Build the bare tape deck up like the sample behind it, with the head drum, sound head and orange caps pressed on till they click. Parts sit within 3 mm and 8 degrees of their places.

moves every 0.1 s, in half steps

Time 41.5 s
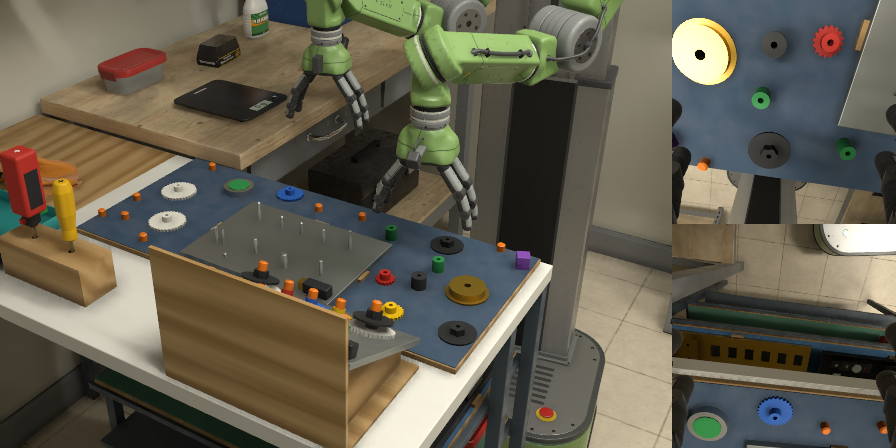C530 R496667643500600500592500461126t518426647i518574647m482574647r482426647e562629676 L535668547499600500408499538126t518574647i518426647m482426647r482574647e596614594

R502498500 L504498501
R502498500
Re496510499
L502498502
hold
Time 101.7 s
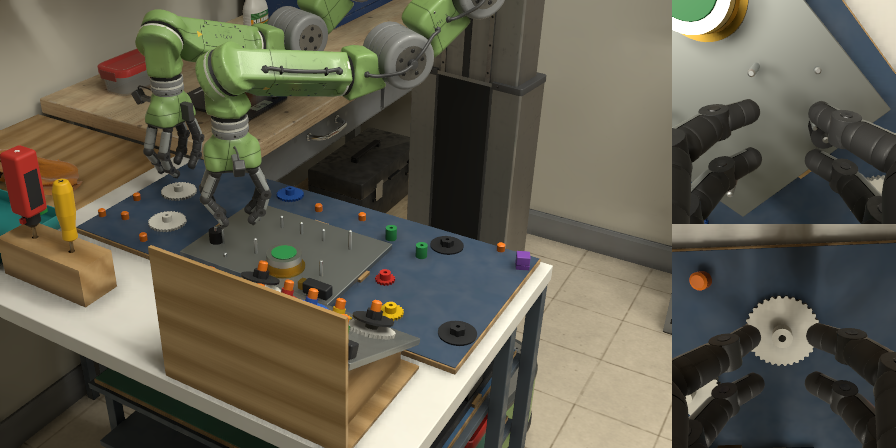C530 R425681616500600500554500584029t518478647i518523647m482522647r482478647e482633666 L459679562499600500403499474031t518523646i518476647m482477647r482523647e527621598

R513512492 L569500451500474498500
R513516492 L567500448500474498500
R513516492 L565500448500472500500
R511516494500498500500 L565498450500472500500
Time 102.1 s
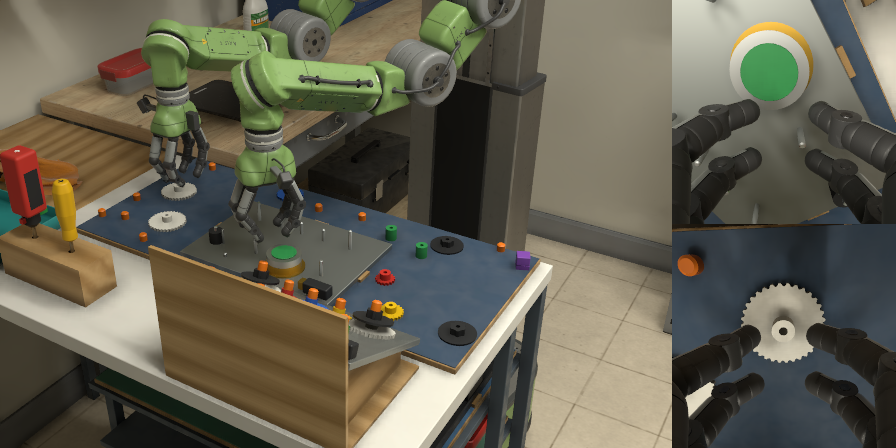C530 R427685615500600500554500584029t518478647i518523647m482522647r482478647e483635665 L473679551499600500411499455031t518523646i518476647m482477647r482523647e536628594

R509514495 L565498452500474498500
R509518497 L565500452500474498500
R506520499 L565500452500474500500
R504518501 L567500452500474500500
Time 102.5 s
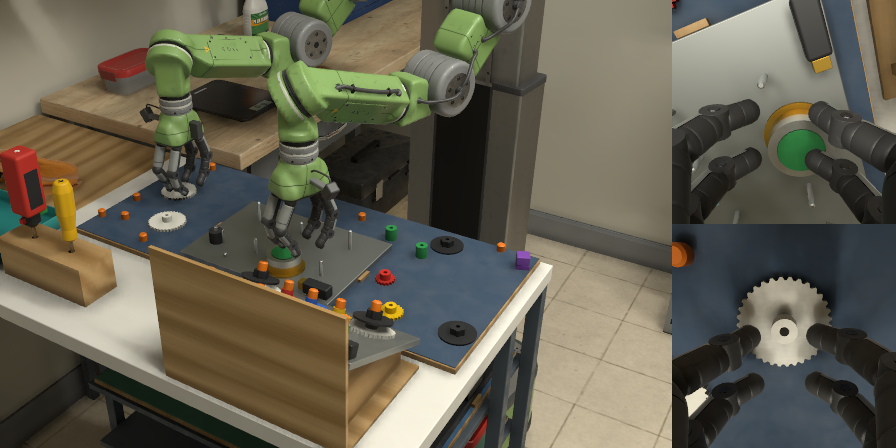C530 R428689614501600500553499585029t518478647i518523647m482522647r482478647e484636665 L487679540499600500422499438031t518523646i518476647m482477647r482523647e544631591

R504516503 L567500452500474498500
R502510502 L567500452500472498500
R502506500 L567500452500472500500
Rt500499500 L564502454500474500500
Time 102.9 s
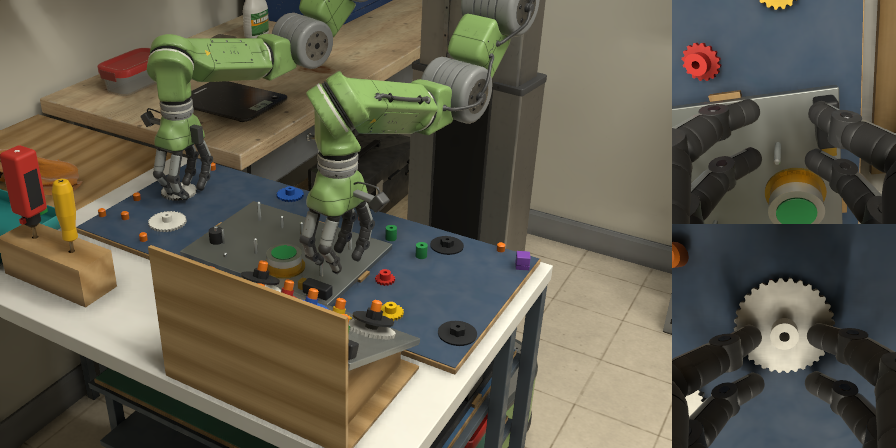C530 R428691614500600500553500585029t518478647i518523647m482522647r482478647e484637666 L502679529499600500436499423031t518523646i518476647m482477647r482523647e551633587

L562506456500476500500
R502504502 L556514458500482500500
L551520464498488498500
L539520470498494498500
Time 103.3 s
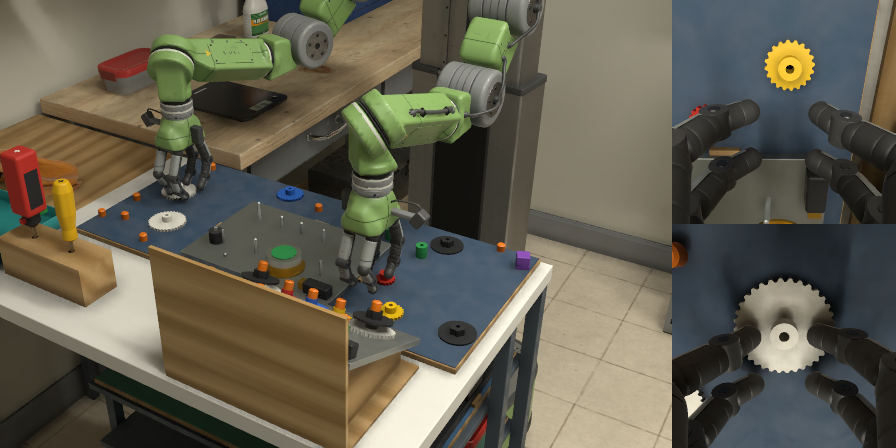C530 R428691614500600500554500584029t518478647i518523646m482522647r482478647e484637666 L514683520499600500446499416031t518523646i518476647m482477647r482523647e556634584

Ri500499500 L530518477
L521512485
Rt500498500 L513506492
hold
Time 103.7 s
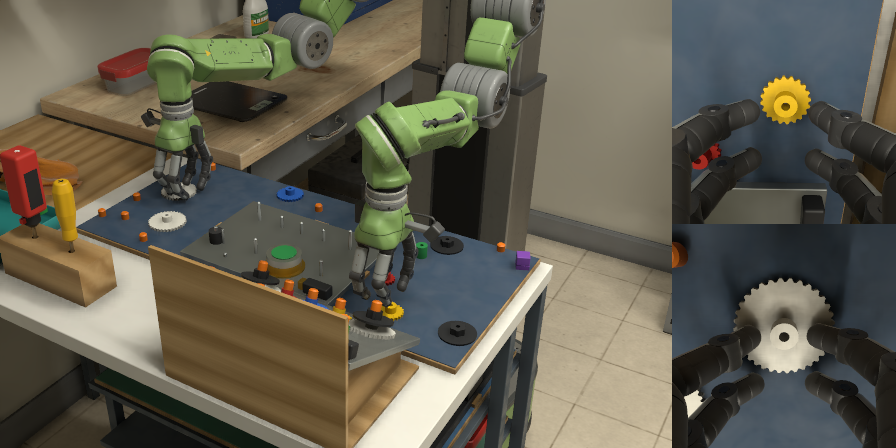C530 R428691614500600500554500584029t518478646i518523646m482522647r482478647e484637666 L518686517499600500447499415031t518523646i518476647m482477647r482523647e558634582

L502498500
hold
Ri500499501
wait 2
Rt500500501 L500500502
Rt500501500 L497500504
hold
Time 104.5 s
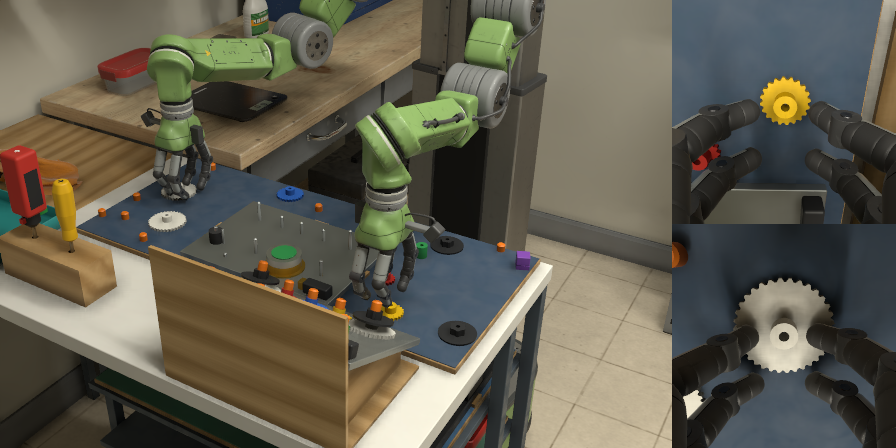C530 R428691614500600500554500584030t518477647i518523647m482522647r482478647e484637665 L518686517499600500447499416031t518523646i518476647m482477647r482523647e558634582

hold
hold
R502502502 L500504502500498500500
L498508502
